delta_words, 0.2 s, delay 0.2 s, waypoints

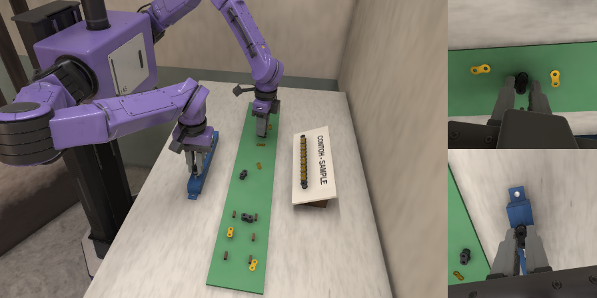R -76 576 649, 0 100 0, -98 0 18, 14. L 125 610 872, 0 100 0, -42 0 -91, 22. Base. Camera 643, 0 62 78, 100 0 0

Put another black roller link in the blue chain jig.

R down 18 tipaway 0 close 6 L down 11 B500500500
